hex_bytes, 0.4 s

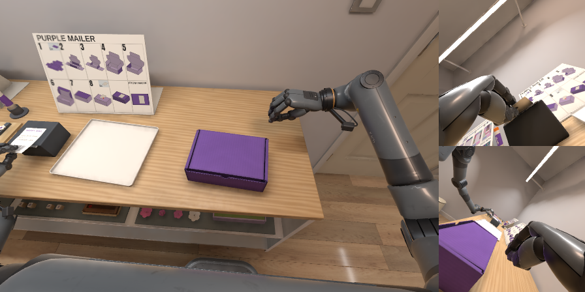R 172 424 419, -57 82 8, -81 -57 12, 0, tips 16 47 121, 24 52 124, 6 50 124, -13 51 121. L -665 493 345, 8 27 96, -2 96 -27, 0, tips 17 -41 123, 24 -53 124, 6 -53 125, -13 -50 121. Base. Camera 1398, 0 81 59, 100 0 0

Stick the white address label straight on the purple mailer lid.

800800800800800800FFF80080080080080080080080080080080080081375B756800800800FFF800800800800800800800800800800800800800800800
